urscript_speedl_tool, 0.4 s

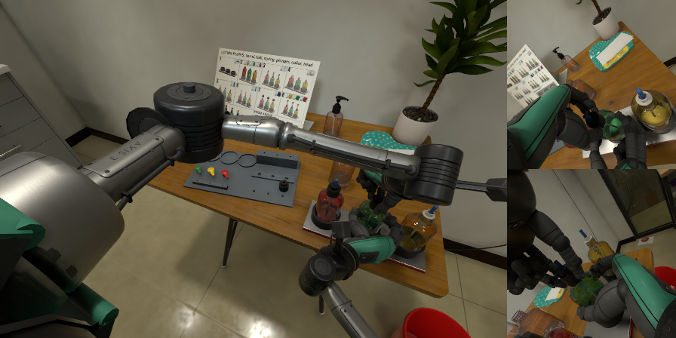R 256 467 294, 34 26 91, 94 0 -35, 54, tips 15 9 124, 24 77 125, 7 79 125, -10 43 56, -22 42 51. L 250 413 300, -3 100 3, -24 2 -97, 22, tips 16 -25 125, 24 -63 126, 6 -61 125, -10 -40 64, -21 -39 58. Base. Head 27 39. Camera 1304, -4 71 71, 100 5 0

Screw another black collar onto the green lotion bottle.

speedl(in_tool([0.000, 0.000, 0.000, 0.00, 0.00, 0.00]), a=5) # right
rq_move(150) # right
set_thumb([0.000, 0.000, 0.000]) # right
set_index([0.000, 0.000, 0.000]) # right
set_middle([0.000, 0.000, 0.000]) # right
set_ring([0.000, 0.000, 0.000]) # right
set_little([0.000, 0.000, 0.000]) # right
speedl(in_tool([0.002, -0.003, -0.001, 0.05, 0.05, 1.79]), a=5) # left
rq_move(236) # left
set_thumb([-0.001, -0.009, -0.004]) # left
set_index([0.000, 0.006, -0.001]) # left
set_middle([0.001, 0.003, -0.002]) # left
set_ring([0.000, 0.000, -0.008]) # left
set_little([0.001, 0.000, -0.008]) # left
set_base([0.000, 0.000, 0.000])
set_head([0.00, 0.00])
